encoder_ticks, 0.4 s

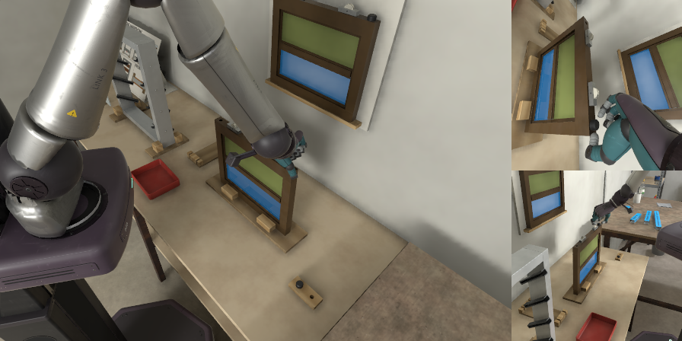R joints 4 38 10 113 -85 -28 4, 536 141 280, 43 -2 -90, 13 99 4, 19, tips 17 23 106, 17 71 107, 6 43 74, -9 40 66, -22 40 59. Torso joints 821. Camera 316 -446 845, 15 72 -68, 98 -20 0
2095,2479,2165,3338,1083,1728,2096,19,17,23,106,17,71,107,6,43,74,-9,40,66,-22,40,59,821

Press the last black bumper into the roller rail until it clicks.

2092,2449,2162,3340,1039,1726,2152,19,17,23,106,17,71,107,6,44,73,-9,40,66,-21,39,60,821
